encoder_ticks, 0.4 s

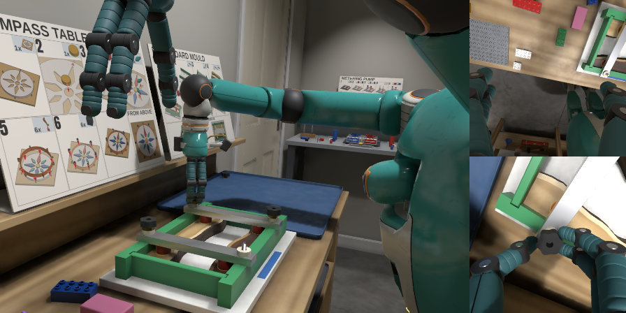R joints 96 43 -64 78 87 -96 -60, 552 -106 962, 0 0 -100, -44 90 0, 23, tips 0 -20 145, 12 21 146, -12 19 146. L joints 117 80 -68 83 -71 115 -54, 470 336 1199, 0 0 -100, 0 -100 0, 126, tips 0 75 145, 12 -74 147, -12 -74 147. Torso joints 457. Base. Camera 298 702 1218, 19 -96 -19, -98 -20 5
3137,2533,1319,2939,3043,950,1360,23,0,-20,145,12,21,146,-12,19,146,3380,2953,1275,2997,1242,3359,1431,126,0,75,145,12,-74,147,-12,-74,147,457,0,0,2048

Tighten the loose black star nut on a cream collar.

3136,2531,1321,2939,3042,948,1931,8,0,-9,141,12,12,144,-12,11,144,3379,2952,1274,2996,1242,3358,1430,126,0,75,145,12,-74,147,-12,-74,147,457,0,0,2048
